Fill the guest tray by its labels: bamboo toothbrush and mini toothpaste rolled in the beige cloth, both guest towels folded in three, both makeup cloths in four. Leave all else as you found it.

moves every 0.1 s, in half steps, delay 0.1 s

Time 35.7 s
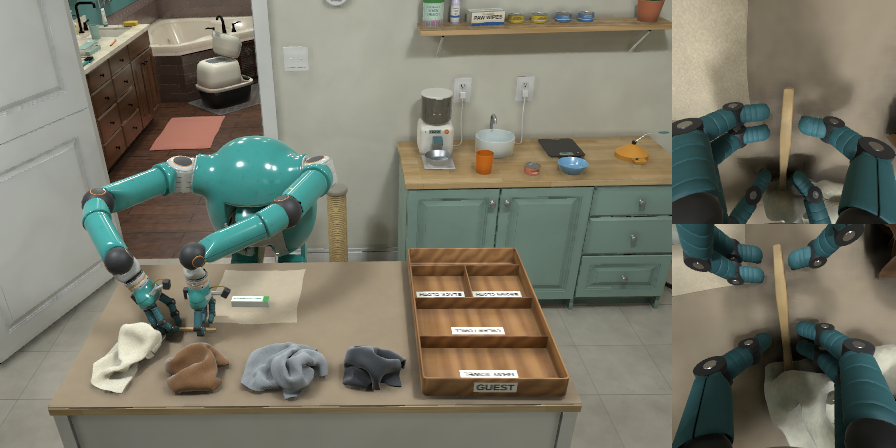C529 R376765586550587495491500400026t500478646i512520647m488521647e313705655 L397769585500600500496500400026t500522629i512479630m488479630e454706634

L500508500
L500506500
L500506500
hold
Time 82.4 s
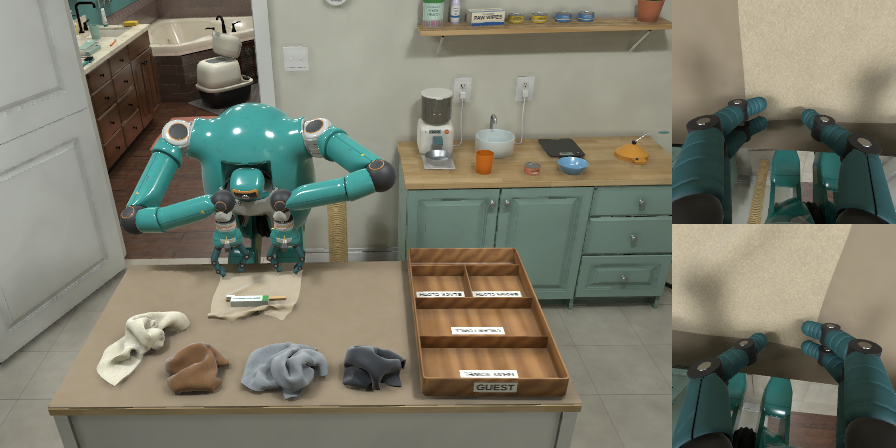C529 R405766654500600497402499479036t500473645i512526647m488526647e334726666 L449766654500600500400500499035t500527645i512474647m488475647e522689654

R500510500 L500508500
R500508500 L500506500
L500504500
hold
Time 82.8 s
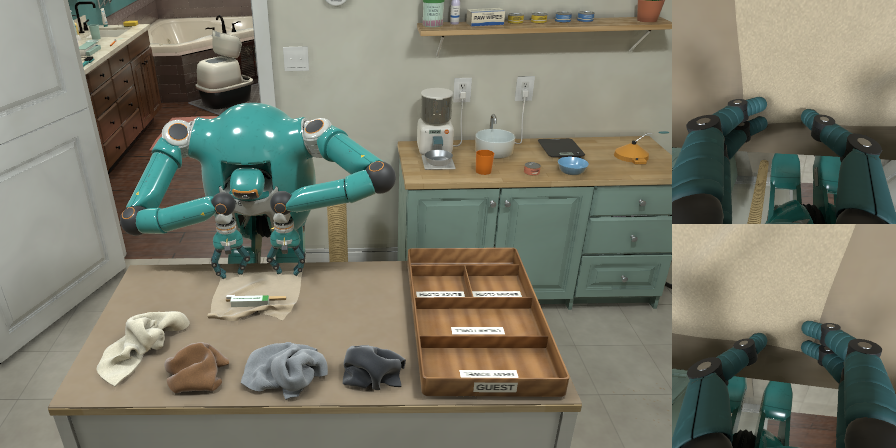C529 R405767654500600496402499479036t500473645i512526647m488526646e334726666 L450767654500600499400500499035t500527645i512474647m488475646e522690654

hold
R500504504 L498502504
R499504508 L499502508
R499504514 L499502512e498496498
R499504518t500499500 L499502516
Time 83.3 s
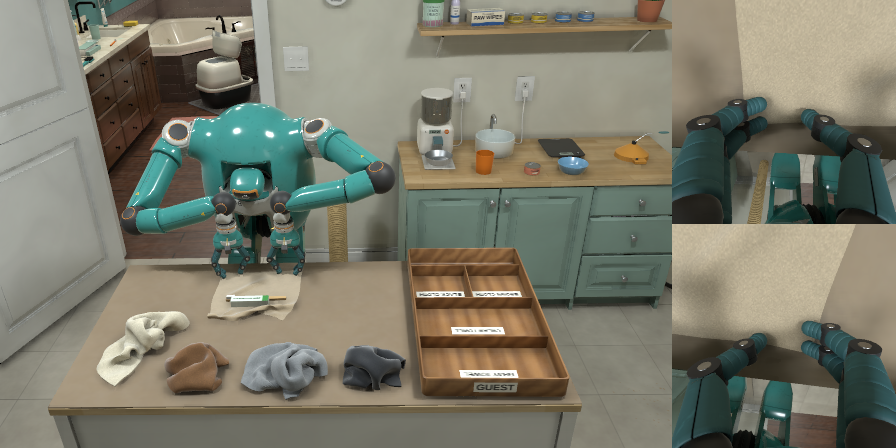C529 R405767654500600496402499479036t500473645i512526647m488526646e334726666 L449767655500600499400500499035t500527645i512474647m488475646e522690654

R500504520 L500502520
R500504520 L500502522
R500504520m500500501 L500502520m500499501
R500504520 L500504520
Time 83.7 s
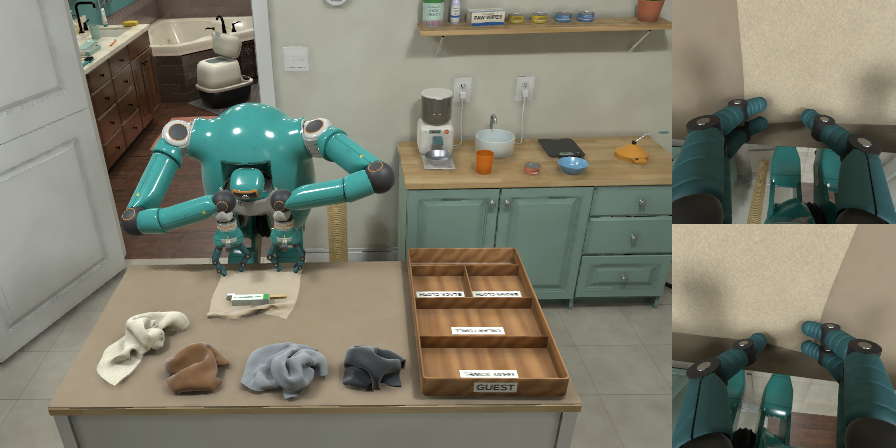C529 R405767658500600496402499479036t500473645i512526647m488526646e333728667 L449767659500600499400500499035t500527645i512475646m488475646e521690654

R499504518 L499504518
R499504516 L501504518m500498501
R501504514m500501501 L501504516
R501504512 L501504512
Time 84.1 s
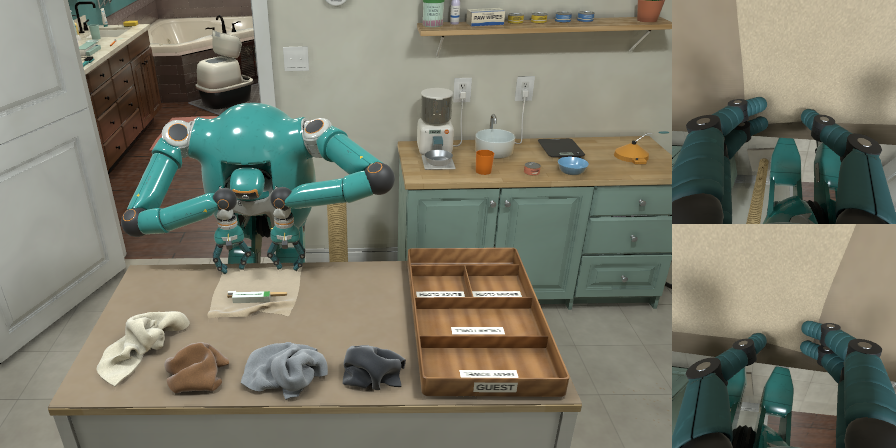C529 R405767661500600496402499479036t500473645i512526647m488525646e333729667 L449767662500600499400500499035t500527645i512475646m488475646e521691654

Rm500502501
Lm500497501
hold
hold
R500488500e499488492 L502488502
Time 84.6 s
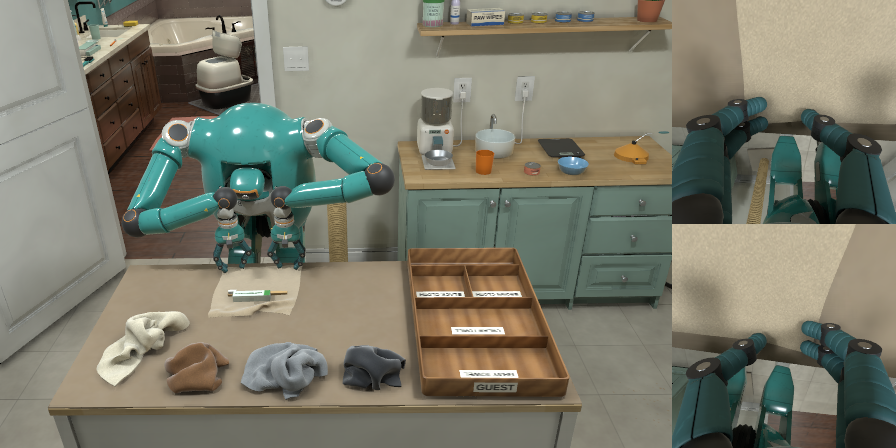C529 R405767662499600496402499479036t500473645i512526647m488525646e334729668 L449767663500600499400500499035t500527645i512475646m488475646e521691654

R500472496e498468480 L502472498t500500501
R499460490e496454474 L501460492m500499500
R499460486500500500500m500500499e498456478 L503460488m500501499
R498466476m500499499e496456480 L502468476
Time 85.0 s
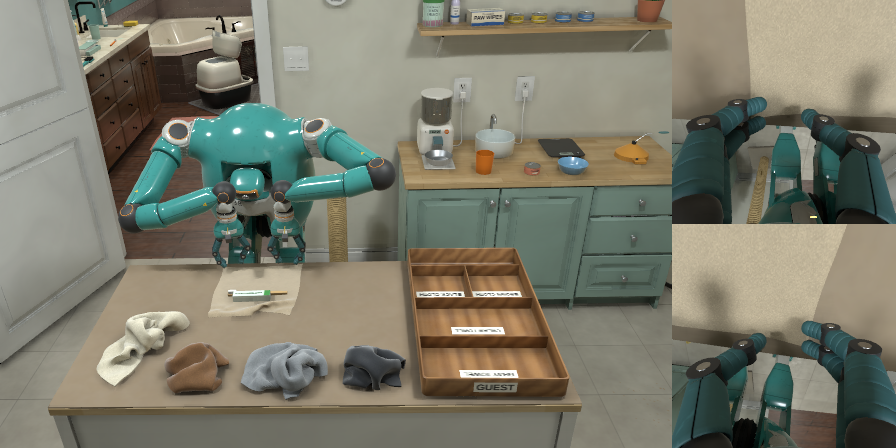C529 R405761661500600496402499479037t500473645i512526647m488527647e333723664 L450761662500600499400500499036t500527646i512474647m488473647e522687654

R497474462502502500500e493454481 L501476464
R498480446502504500500e495460482 L500480450t500500499
R499480434502506500500 L499480434
R498482424502508500500 L500482422
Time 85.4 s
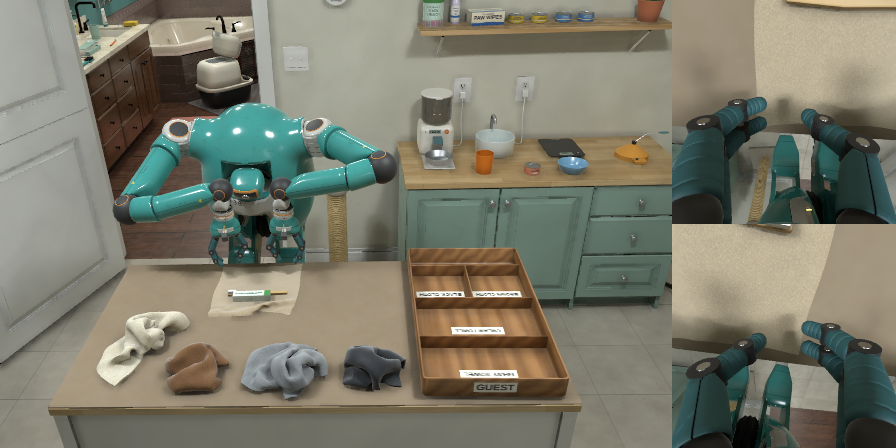C529 R405755651499600497402499481036t500473645i512526647m488526646e332714660 L450755653500600499400500499035t500527646i512474647m488474646e523682655

R498484418502508500500 L500484416
R498488416502508500500 L499486414
R498492420502508500500 L500492418e481492489
R499496428500506500500 L499498428
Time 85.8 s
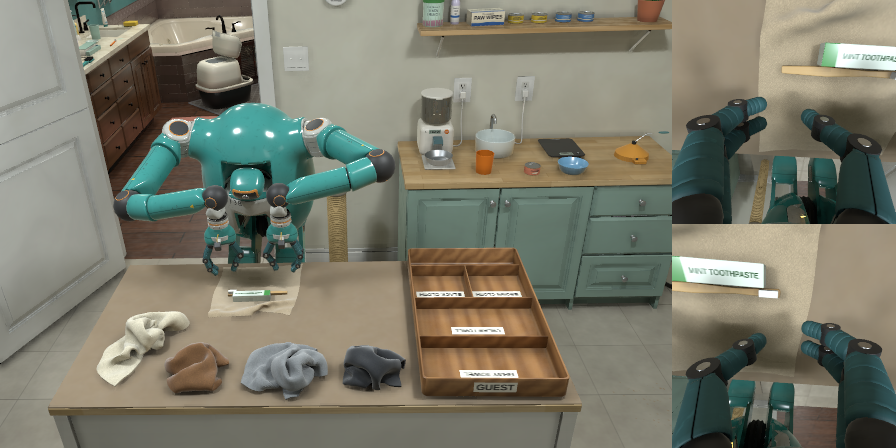C529 R404752631499600500401499488036t500473645i512526647m488526646e336708657 L450752632500600500400500499035t500527645i512474647m488474646e520680653

R499498432500506498500 L497500434
R499504434500508498500 L497504438
R497506434498510500500 L497506438
R497508436498510500500 L500510442
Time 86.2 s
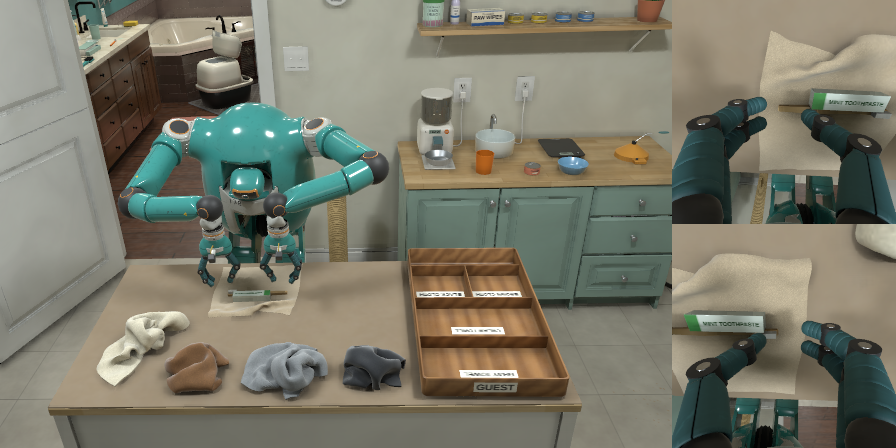C529 R404752616500600501400500494036t500473645i512526647m488526646e341705654 L449752618500600500400500499035t500527645i512474647m488474646e516681650

R500510444498508500500 L500510448
R499508456498506500500 L499508458
R500506468498506500500 L500506470
R499502482 L499504484
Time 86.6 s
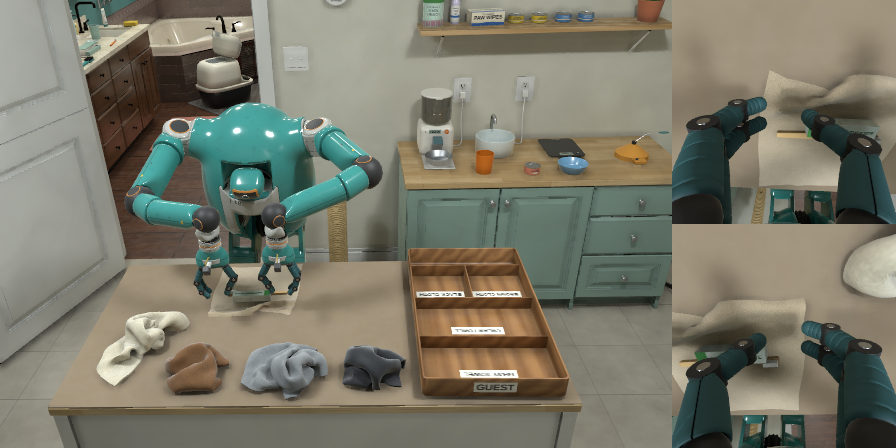C529 R404754606500600500400500499036t500473645i512526647m488526646e346704653 L449754608500600500400500499035t500527645i512474647m488474646e511683648

L500502496
hold
hold
R500512498 L500510498
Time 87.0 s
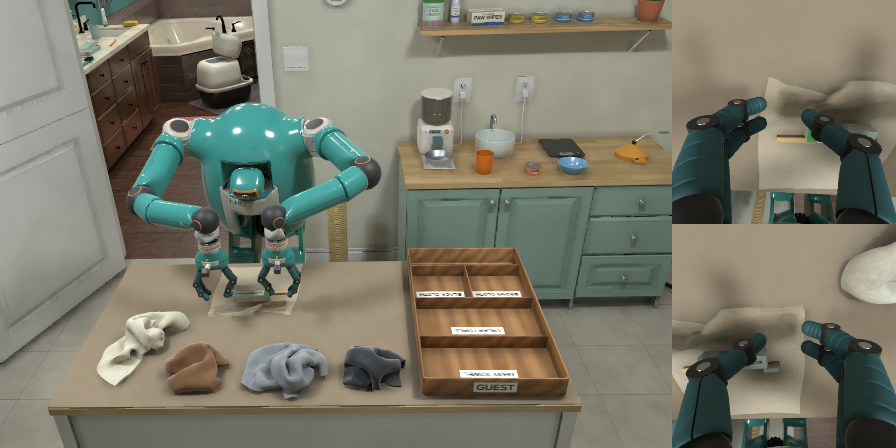C529 R403754605500600500400500499036t500473645i512526647m488526646e346704653 L449754608500600499400500499035t500527645i512474647m488474646e511683648

R502522496 L498520496
R504530496 L496528496
R504532494 L496530494
R502532494e506506500 L498530496
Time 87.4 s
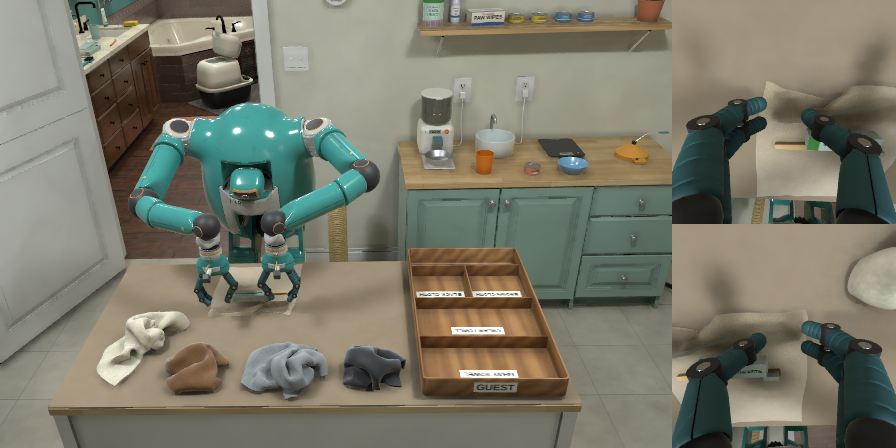C529 R404760604500600500400500500036t500473645i512526647m488526646e348706653 L448760607500600500400500499035t500527645i512474647m488474646e510686647

R502528496 L498528498
R500522498 L498522498
R500520500 L500518500
R500518500 L500516500
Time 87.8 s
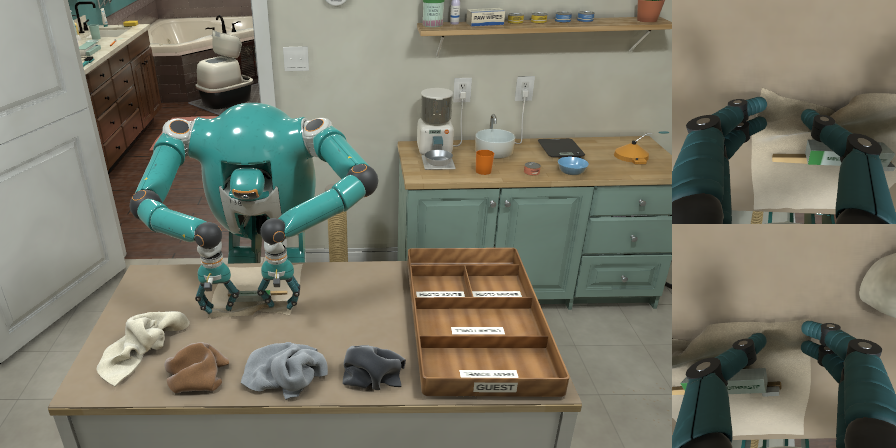C529 R404765604500600500400500499036t500473645i512526647m488526646e348707654 L448765606500600499400500499035t500527645i512474647m488474646e509689647

R500514500 L500514500
R500510500 L500512500
R500508500 L500508500
R500506500 L500504500
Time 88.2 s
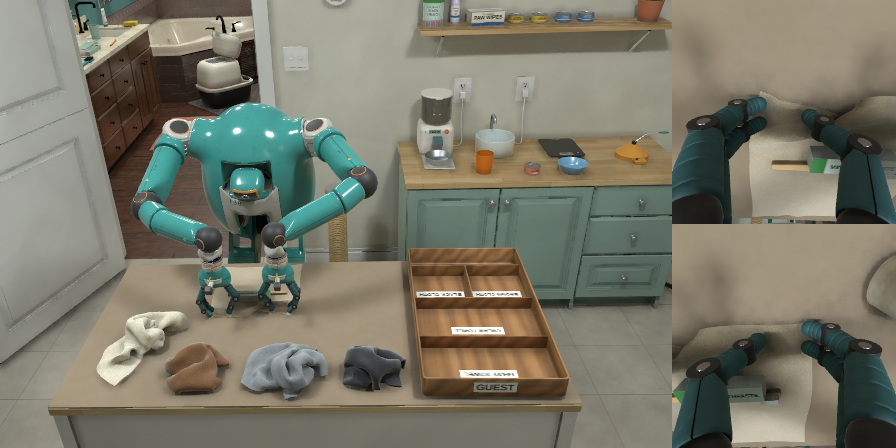C529 R404767604500600499400500500036t500473645i512526647m488526646e349709654 L448767606500600499400500499035t500527645i512474646m488474646e509690647

Rt500501500
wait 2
R500506500t500503500i500498500m500498500 Lt500499500i500501500
R502506500t500510497i500492498m500493498 L498504500t500494498i500505499m500504499
Rt500518494i500486496m500486496 Lt500496500i500504500m500504500
R502506500t500523491i500481494m500481494 L496504500t500496501
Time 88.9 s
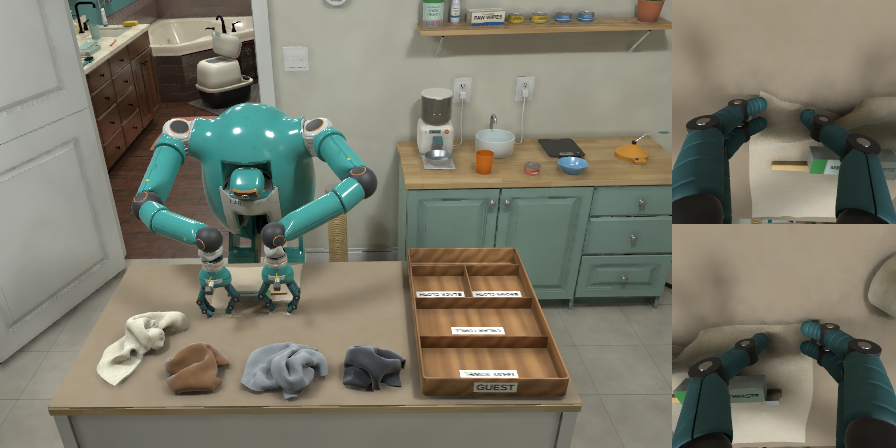C529 R404767604500600499400500499028t500478644i512523646m488523645e349709654 L448768606500600499400500499032t500524644i512476646m488475646e508690647

Rt500519492i500484495m500484495 Lt500498501i500503501m500503501
R504500500t500512496i500488497m500488497 L496504500t500497501i500504501m500503501
Rt500505499i500493499m500493499 L496504500t500496500i500504500m500504500
Rt500503501i500495500m500495500 Lt500495500i500505500m500504500
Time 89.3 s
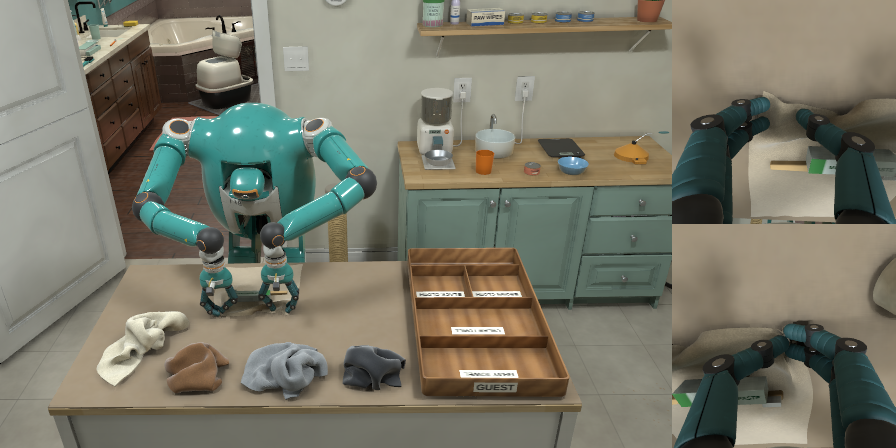C529 R405768604500600500400500499000t500496638i512508642m488508641e350709654 L448767606500600499400500499026t500521646i512478647m488478646e508690647

R502500500 L496504500i500505500m500505500
R504500500t500505499i500494499m500495499 L494504500t500495500i500505500
Rm500494499 Li500505500m500504500
R502500500t500508497i500492497m500492497 L496506500t500495500i500505500m500505500
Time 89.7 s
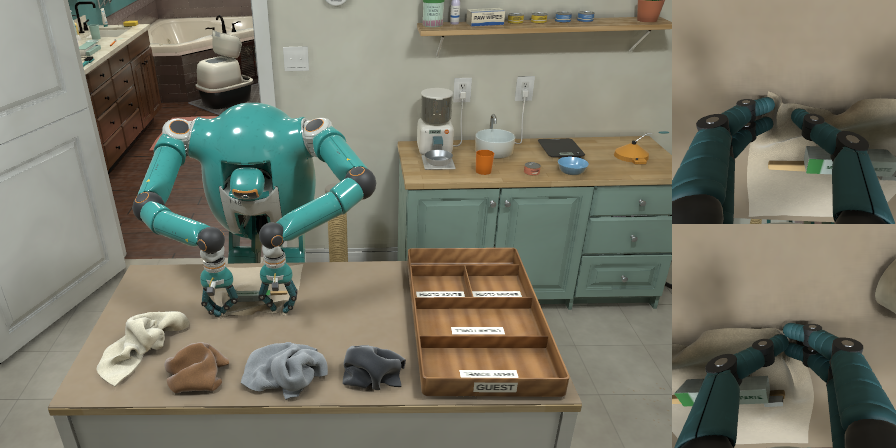C529 R406768604500600499400500500000t500496640i512507644m488507643e350709654 L447767606500600499400500499015t500515645i512483647m488482646e507691646

R504502500t500509496i500491496m500491496 L496506500i500505500
Rt500511495i500489496m500489496 L496506500t500495500i500505500m500504500
R504502498t500512494i500488495m500488495 L496506502t500495500i500505500m500504500
Lt500495500i500505500m500504500
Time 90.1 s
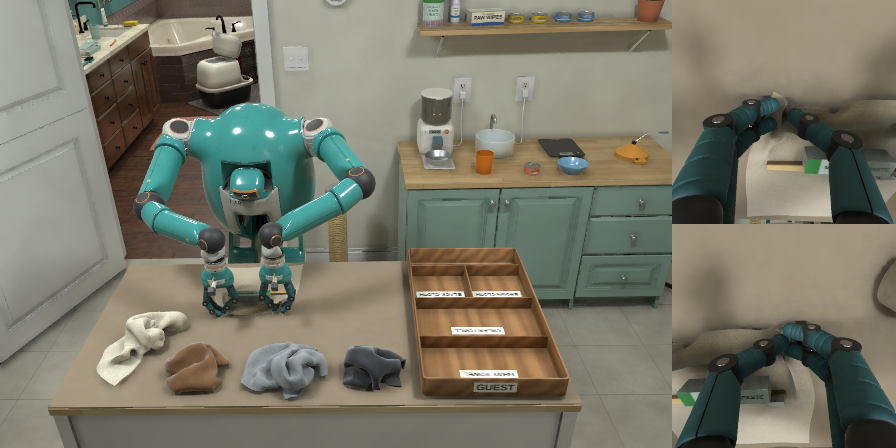C529 R406768604500600499400500500000t500497640i512507644m488506644e351709654 L446767606500600499400500499007t500511646i512488647m488486646e507691646

R502502500t500513493i500487494m500487494 L498506500t500495500i500505500m500504500
Lt500494500i500505500m500505500
Lt500494499i500501499m500505500
Lt500493499i500501499m500505500
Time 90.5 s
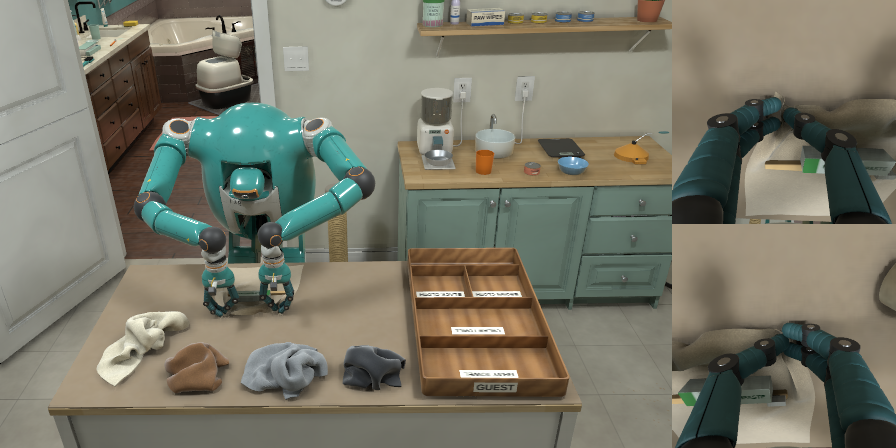C529 R406768604500600499400500500000t500497641i512506644m488506644e351709654 L446767606500600499400500499000t500507647i512489647m488490647e507691646

Lt500498499m500505500
Lm500506499
Lt500497499m500502499
Lt500487494i500509496m500508496
Lt500479489i500515494m500514493
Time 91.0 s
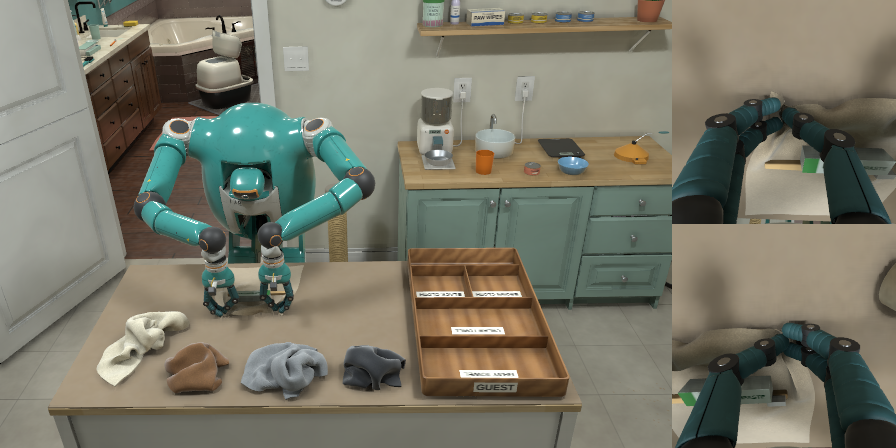C529 R406768604500600499400500500000t500497641i512506644m488506644e351709654 L446767606499600499400499499000t500506646i512489647m488492647e507691646

R500498500 L504504500t500474484i500520490m500519490
R498494500 L504498500i500517492
R496490498 L506492500m500518491
R496486500 L504486500t500478486
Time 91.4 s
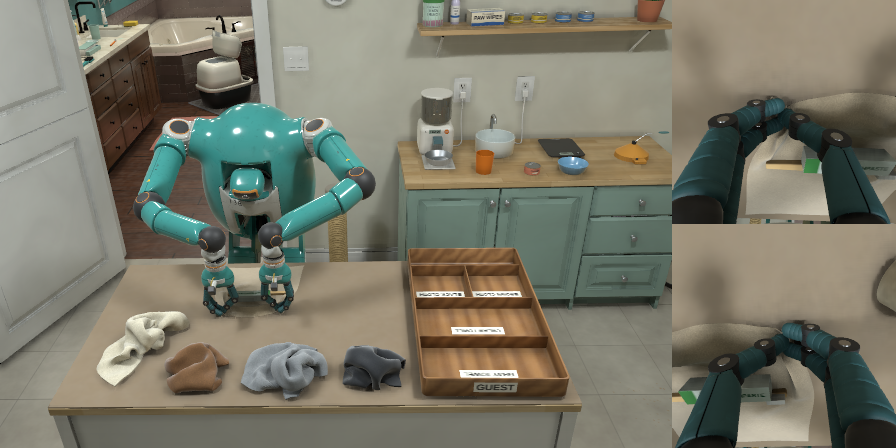C529 R406767604500600499400500499000t500497641i512506644m488506644e350709654 L446767606500600499400500499000t500502645i512493645m488493646e507690646

R496484500 L504484498
R496486500 L506486498
R496486500 L506486498
R496488500 L504488498
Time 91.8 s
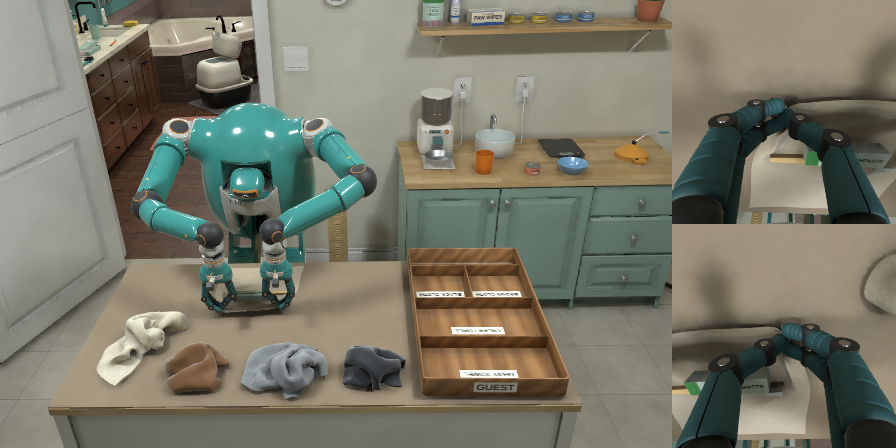C529 R405763604500600499400500499000t500497641i512506644m488506644e349707653 L447763606500600499400500499000t500502645i512493645m488493646e508688647

R496490500 L504490498
R498494500 L504492498
hold
hold
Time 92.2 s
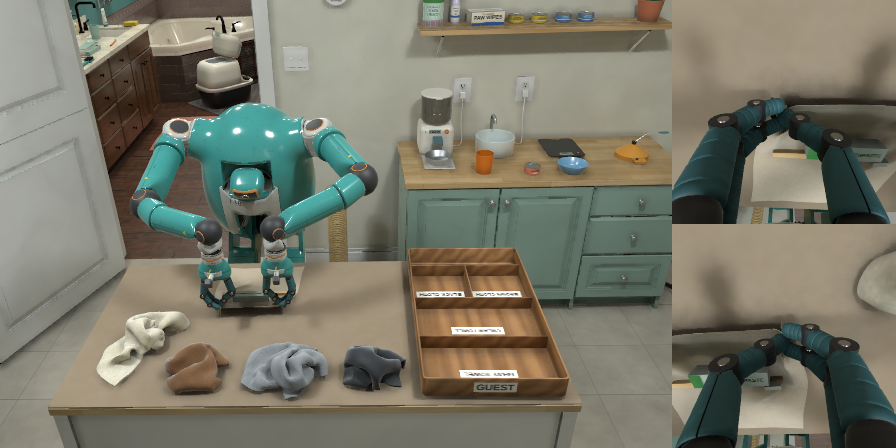C529 R405762604500600499400500500000t500497641i512506644m488505644e349707653 L448761605500600499400500499000t500502645i512493645m488493646e509688647

hold
R498500500
L500500502
R498496506496500500500 L500496506496500498500
R499492510492500501500 L501492508490500499500
R499490516486500501500 L501488514486500499500e519482509
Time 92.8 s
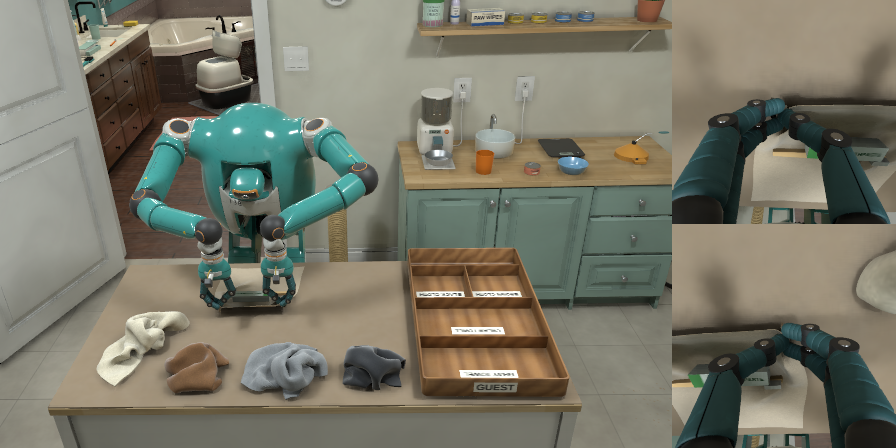C529 R405761605500600497400500499000t500497641i512506644m488505644e347707654 L448761606500600497400500499000t500502645i512493645m488493646e510687647

R499488518484500499500 L503486518484500499500e523480510
R502486522482500499500 L502484520482500501500e525484510
R500486522480500500500 L502488522482500501500e523488510
R500490524480500500500 L500490520480500500500
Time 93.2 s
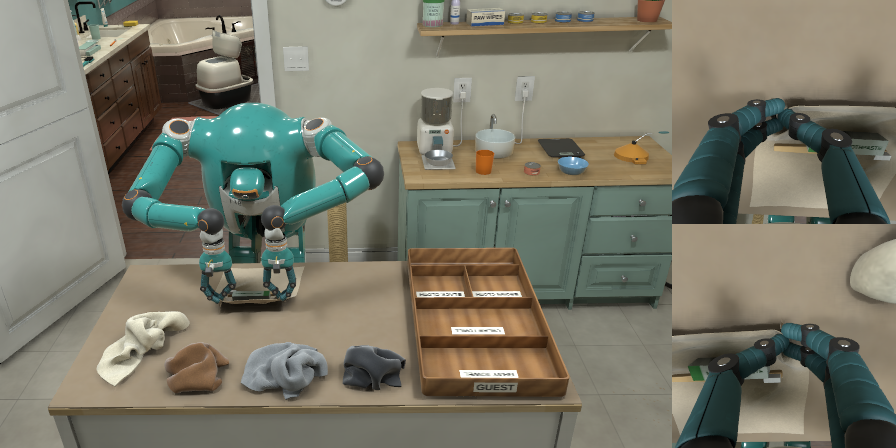C529 R405758609500599484400500499000t500497641i512505644m488505644e340708655 L448758610500599484400500499000t500502645i512493645m488493646e515683650

R500492522480500500500e475498508 L500492520480500500500
R500500524480500500500 L502500524480500500500
R500500524480500500500t500514493 L502502524480500500500
R500502524480500502500 L502504526478500500500
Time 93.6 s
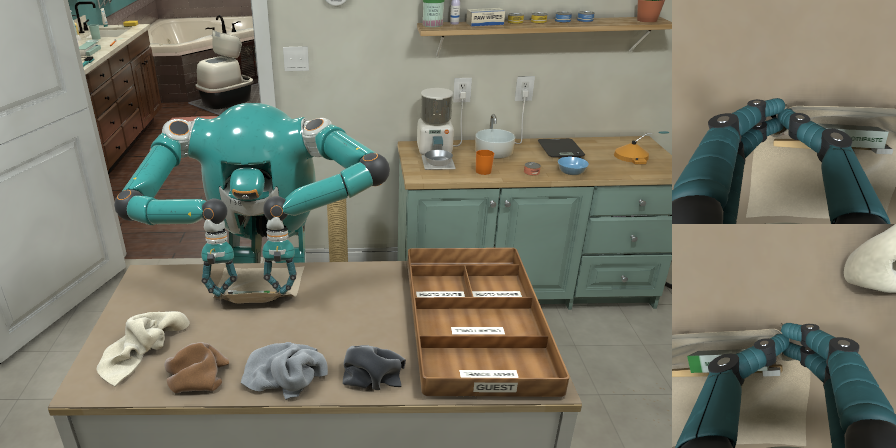C529 R405757613500595469400500499000t500497641i512505644m488505644e334709657 L448757614500595469400500499000t500502645i512493645m488493646e518682651

R500504526478500502500 L500504526478500500500
R500504526478500500500i500487494m500487494e487526515 L500504526478500500500
R498504526478500500500t500514492e489536519 L500504526478500498500
R500504524478500500500e496544522 L500504524478500500500
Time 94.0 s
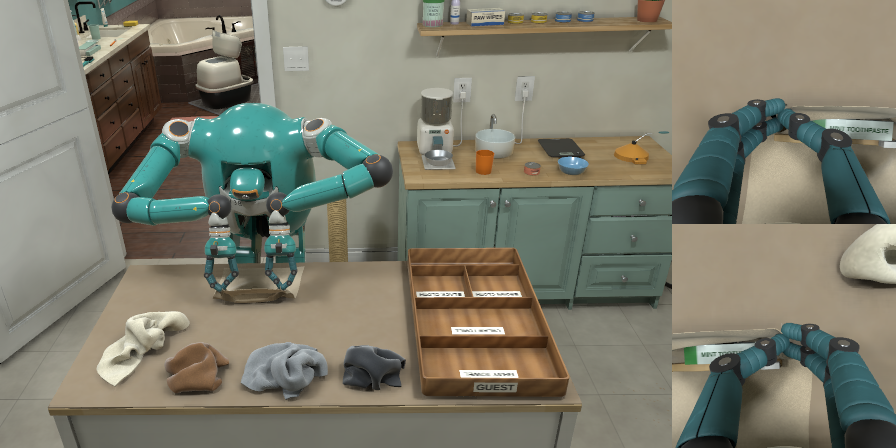C529 R405757619500588453400500499000t500497641i512505644m488505644e331714660 L448757619500588453400500499000t500502645i512493645m488493646e520685652

R500508524478500500500e498550526 L500506524480500500500
R500510522480500500500e500552528 L500510524480500500500
R500512522480500502500t500515492i500487494e500552528 L500514522478500500500
R500514524478500502500m500487493e500548530 L500514522478500500500
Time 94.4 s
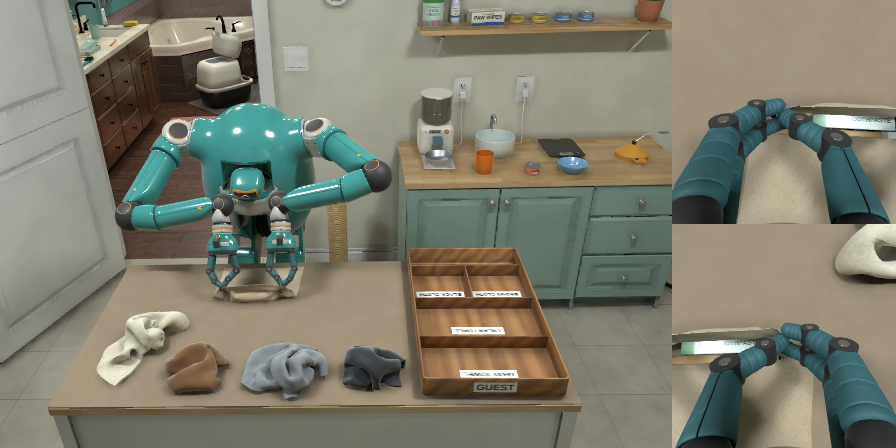C529 R405758623501580440400500499000t500497642i512505644m488505645e331726667 L448759624500579439400500499000t500502645i512493645m488493646e519691652

R498516524478500500500e498544532 L500516522478500500500e484532495
R498516520480502500500i500486494e498540530 L498518522480500500500e467504482
R499516518482502499500m500486493e500536528 L498518522484500499500e445472468
R499510514486500499500t500515491e500530526 L497512516488500501500e423442460
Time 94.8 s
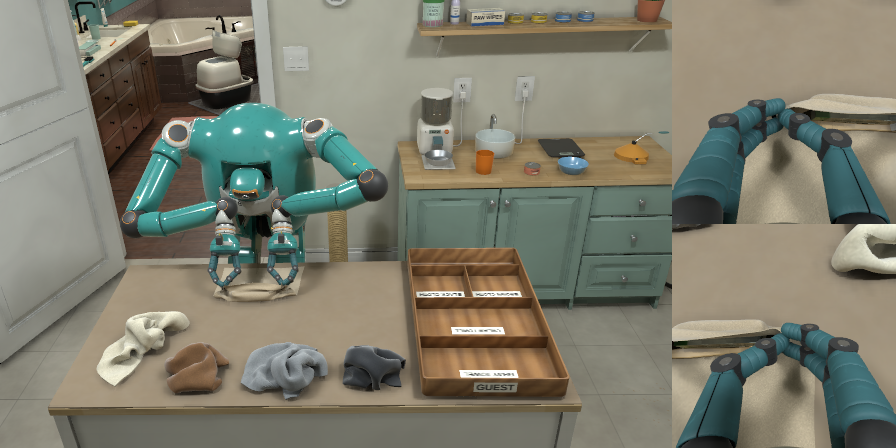C529 R405761628500569428400500500000t500497642i512505644m488505644e331735673 L448762629500569427400500500000t500502644i512493645m488493646e511692648

R499510512490498501500e498524522 L501510510490498499500e413432462
R501506508494500500500t500516491i500486493 L506504502494498498500e442454478
Le481482493
hold
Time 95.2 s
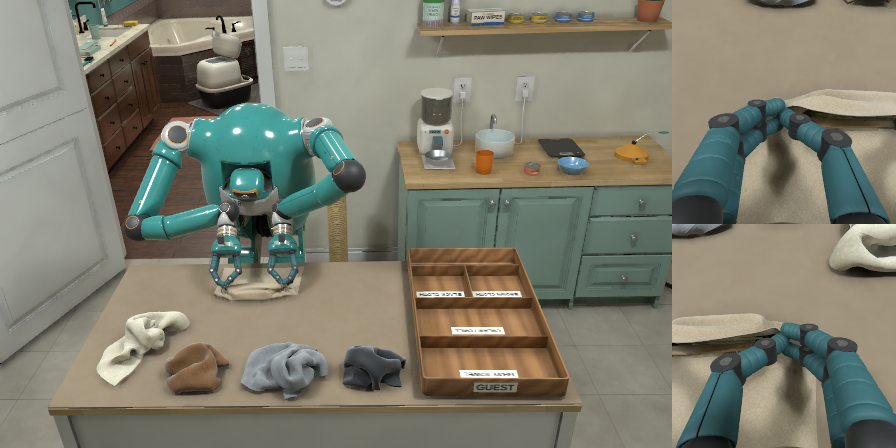C529 R405763630501564423400500500000t500497642i512505644m488504644e331738676 L448763630500564423400500499000t500502644i512493645m488493646e499682643

hold
hold
R496502498e497504508 L502500500t500479487
R494502498t500509495i500492496m500492496e495510514 L506502500t500487492i500510496m500512494
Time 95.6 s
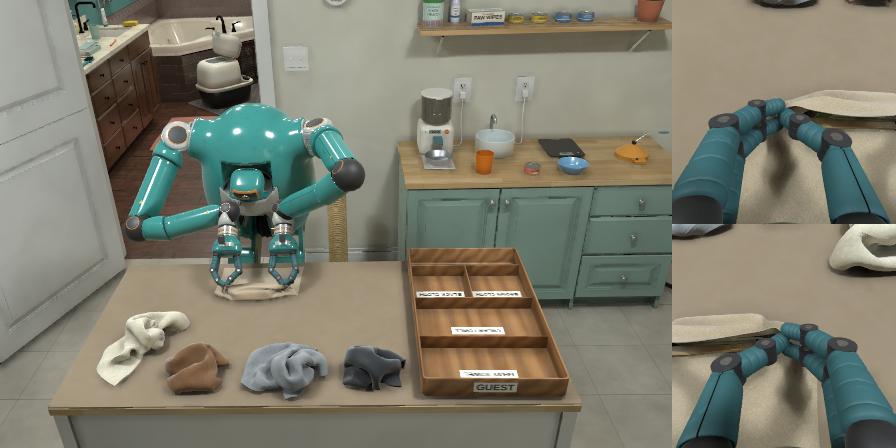C529 R405763630501564423400500500000t500497642i512505644m488504645e331738677 L448763630500564423400500499000t500502644i512493645m488493646e500682643

R492500499t500496500i500503500m500504500e495512516 L508502499t500503499i500498500m500500499
R490502501t500490503i500508502m500508502e495514516 L510502499t500508500i500497501m500498500e496488498
R490502501t500482503i500516502m500517502e493512517 L510502499t500518501i500487502m500488501e486478497
R490500499t500489503i500509502m500509502e493512517 L508502501t500511501i500493502m500493501e482476495
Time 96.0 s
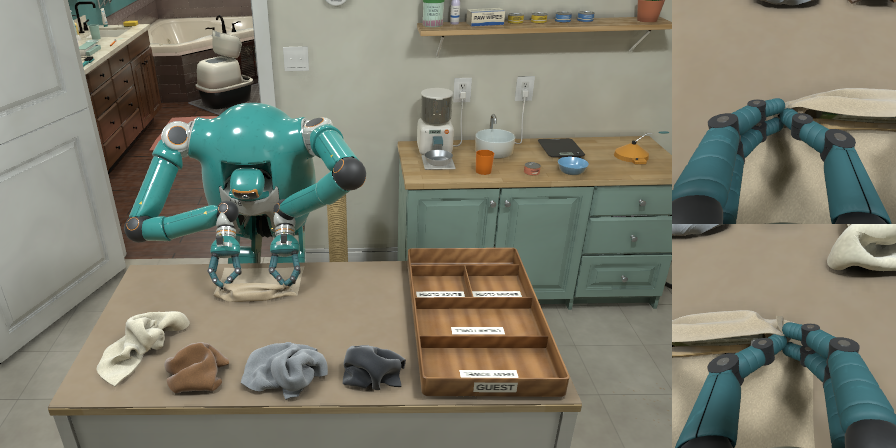C529 R403763630500564423400500500000t500493643i512507645m488507645e330741679 L450763630501564423400500499000t500506644i512492645m488492646e500681643

R490500499t500487501i500512501m500512501e493512517 L510502501t500513501i500489501m500489501e480474496
R490502501t500496500i500504500m500504500e493512517 L510502499t500503500i500497500m500496500e478474496
R490500501t500490500i500508500m500509500e493512519 L510500499t500509500i500490500m500490500e476472496
R490498501t500492500m500506500e495510516 L510498499e478472498
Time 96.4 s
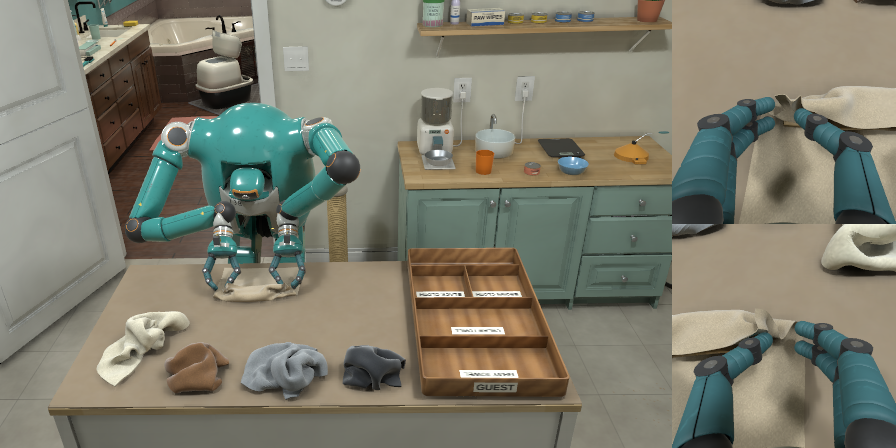C529 R401763630500564423400500500025t500478645i512520647m488520647e329743683 L452764630500564423400500499021t500520646i512482647m488482647e495675642

R488494501506498502500t500495500e494500504 L510492499506500500500e496466504
R486486499512496503500t500499500 L510486501516500499500e521456512
R486472497523494506500t500501500 L512474503526500498500e550440524
R486464499531492508500 L510466503532500500500e567434535
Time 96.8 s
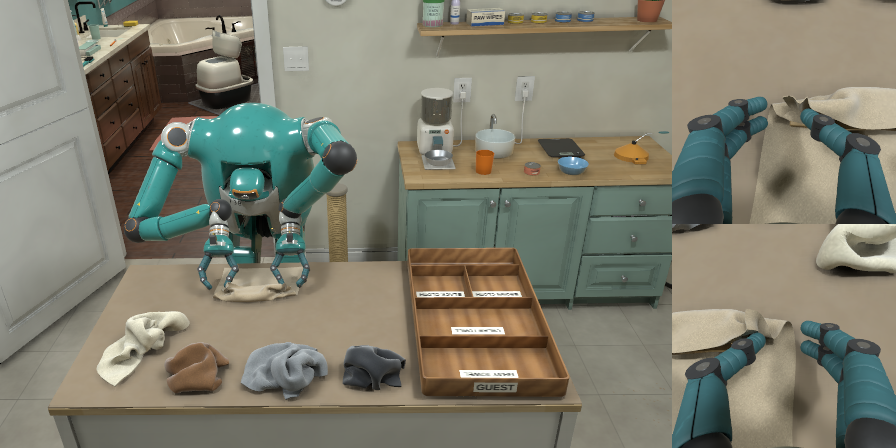C529 R398762630501568426400499498037t500472646i512525647m488526647e327743684 L454762630501568427400500499035t500526645i512474647m488475647e495668643

R488466499533492508500t500501500 L506466506532500502500e567446539
R488470499533490508500 L504468506532500502500e557458540
R490476501527484508500 L500476504528500500500e534462529
R490482501519478509500 L498482502522500500500
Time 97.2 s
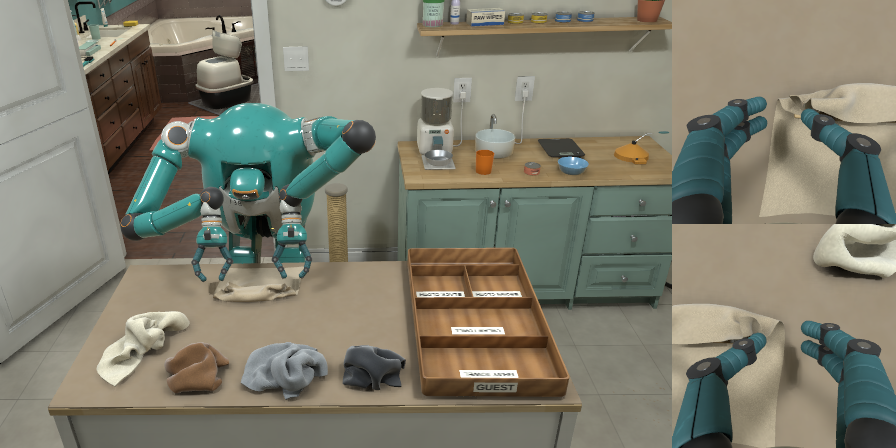C529 R395755630501583444401495491036t500473646i512526647m488526647e328737677 L456755632501583445400500499035t500527645i512474647m488474647e509655651

R490484501515476509500 L496484504520500500500
R492486501513476509500e485466481 L496486504520500500500
R494488502513476509500e476452476 L496486504520500500500
R494488504515476509500e476446476 L496486504518500501500
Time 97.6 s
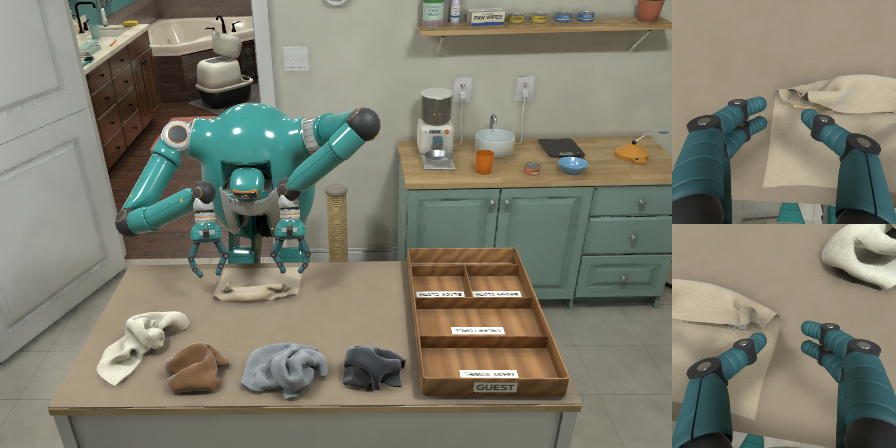C529 R393751631504590457405490470036t500473646i512526647m488526647e324728671 L455752633500592461400500499035t500527645i512474647m488474647e511648656

R494488504515474509500e478446480 L496486504518500501500
R494488504515474509500e479446482 L494488502518500499500e502492506
R494490504515476507500e481446483 L492490503516500499500e506502502
R494490504515476507500e483448483 L492490505516500501500e506504502
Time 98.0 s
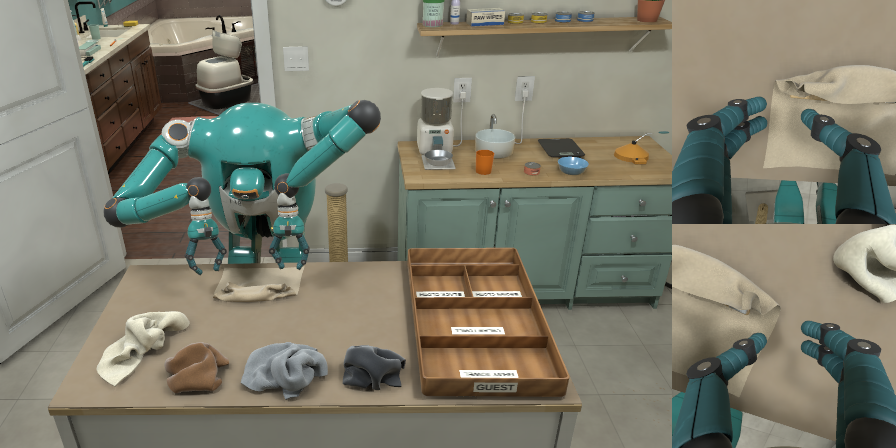C529 R392749632505594468414488451036t500473646i512526647m488526647e320716667 L454749635500596474400500499035t500527645i512474647m488474647e512646657

R494490506515476509500e487448485 L492490505514500501500
R494492506515474509500e491452487 L492492505512500499500
R494492506513474507500e497466490 L492492505512500499500
R494496506515476509500e501482492 L490496505512500501500
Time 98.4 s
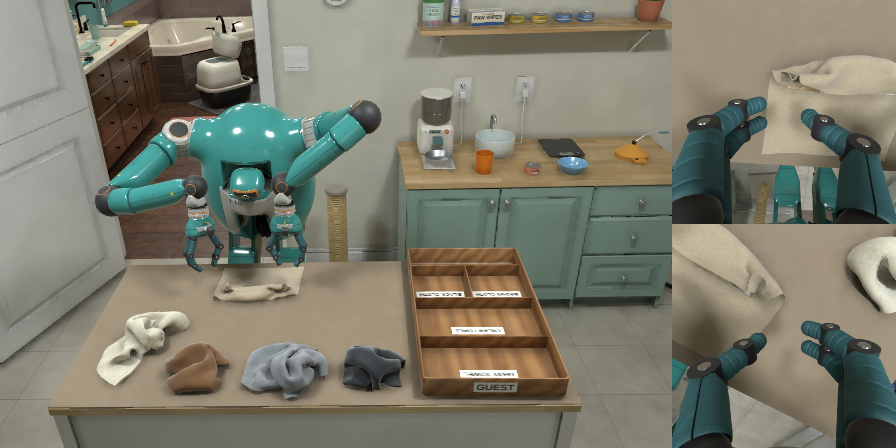C529 R391747634504598479426489434036t500473646i512526647m488526647e318706664 L452747636500599484400500499035t500527645i512474647m488474647e511645657

R496496504515476509500 L490496505508500501500
R496498504513476507500e503474490 L492498505506500500500
R494500506511474507500e495466492 L492498505506500500500
R492498507506472506500 L492498507506500500500
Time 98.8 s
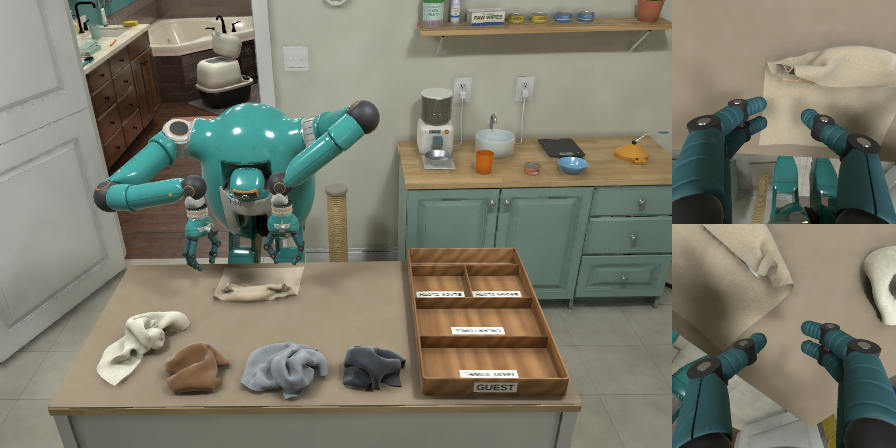C529 R390746635501599489440492421036t500473646i512526647m488526647e318701662 L450746637500600490400500499035t500527645i512474647m488474647e510645657

R494498506504470502500 L492500507
R494502506504470502500 L492502507504500500500
R492500507502470502500 L490500505
R492500507502470502500 L490500505502500500500
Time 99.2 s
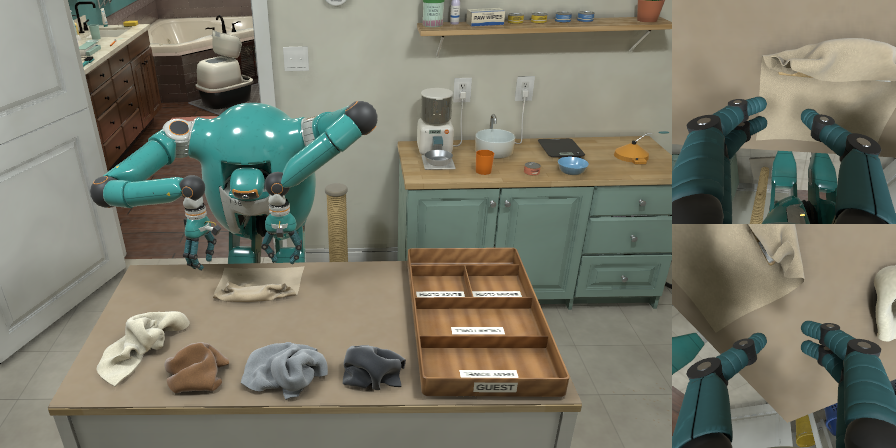C529 R388746637501600493460493409036t500473646i512526647m488526647e317699663 L448746639500600493400500499035t500527645i512474647m488474647e508645656

R495500508502470502500 L492500505502500500500
R495500508502470502500 L492500505504500502500
R494500506502470500500 L490500505
R492500507502472500500 L490500505502500500500
